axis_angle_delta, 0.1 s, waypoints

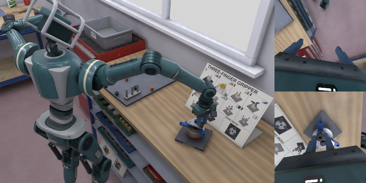R 203 -728 135, 2 0 -100, -80 60 -2, 27. L 331 249 287, 0 0 -100, -42 91 0, 110. Base. Camera -762 -862 1023, 71 37 -60, 45 -89 -1

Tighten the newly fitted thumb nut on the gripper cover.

right position: 0.0 0.0 0.0; rotation: 0.00 0.01 -1.00 6.8; gripper: 2.4
left position: 0.0 0.0 -0.1
base: 0.0 0.0 0.0
